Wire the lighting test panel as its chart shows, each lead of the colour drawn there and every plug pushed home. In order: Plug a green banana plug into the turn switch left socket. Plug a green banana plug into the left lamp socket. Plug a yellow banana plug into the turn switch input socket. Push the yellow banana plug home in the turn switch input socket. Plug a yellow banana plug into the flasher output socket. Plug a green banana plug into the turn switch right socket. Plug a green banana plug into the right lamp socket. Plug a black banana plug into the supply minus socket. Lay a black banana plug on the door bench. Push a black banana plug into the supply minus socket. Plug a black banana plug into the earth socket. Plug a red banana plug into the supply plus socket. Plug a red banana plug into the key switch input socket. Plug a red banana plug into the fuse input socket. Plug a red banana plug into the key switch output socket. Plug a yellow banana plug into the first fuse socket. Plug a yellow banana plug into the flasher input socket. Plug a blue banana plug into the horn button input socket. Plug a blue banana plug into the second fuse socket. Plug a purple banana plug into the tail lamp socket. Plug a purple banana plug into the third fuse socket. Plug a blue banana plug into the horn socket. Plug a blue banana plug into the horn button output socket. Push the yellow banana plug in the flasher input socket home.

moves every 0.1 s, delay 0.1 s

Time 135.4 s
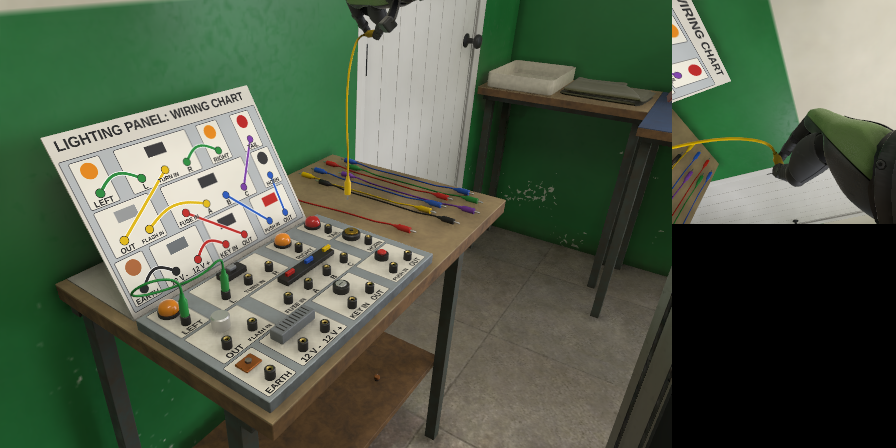C528 R515535501519568571424464554001t517535624i517557626m506545563r490543556e583494501

hold
hold
hold
hold
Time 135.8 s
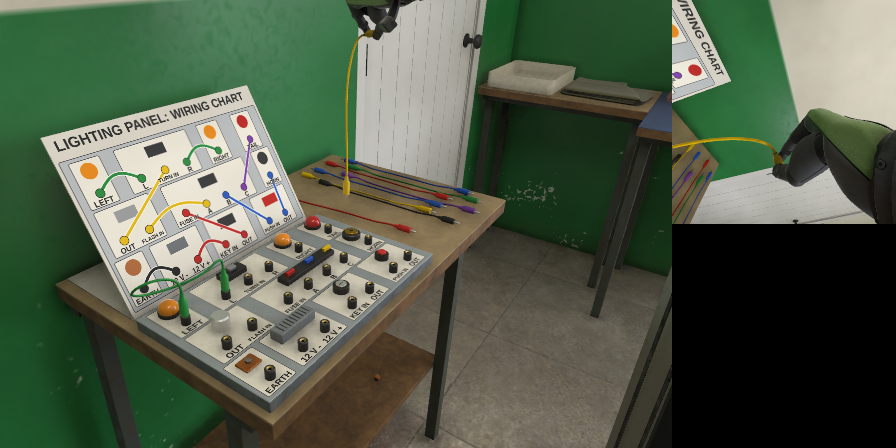C528 R515535501519568571424464554001t517535624i517557626m506545563r490543556e583494501

hold
hold
hold
hold
